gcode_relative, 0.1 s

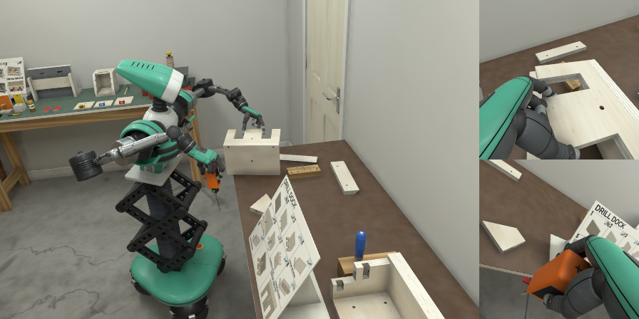R 398 -342 226, 9 -1 -100, 100 0 9, 36, tips 15 19 124, 24 69 125, 5 69 125, -10 43 56, -22 42 51. L 456 157 177, 5 -57 -82, -100 -8 -1, 54, tips 15 -1 125, 15 -95 125, 6 -45 63, -10 -43 56, -22 -42 51. Base. Camera 835 -1536 971, -23 85 -48, 97 22 -8

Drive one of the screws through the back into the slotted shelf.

T1 G91 G1 X0.0 Y0.0 Z0.0 A0.0 B0.0 C0.0 S20.8
T2 G91 G1 X-0.8 Y11.0 Z-7.6 A0.0 B0.0 C0.0 S38.6
T2 M100 (thumb) 0.0 1.0 0.5
T2 M100 (index) -0.2 -1.0 0.6
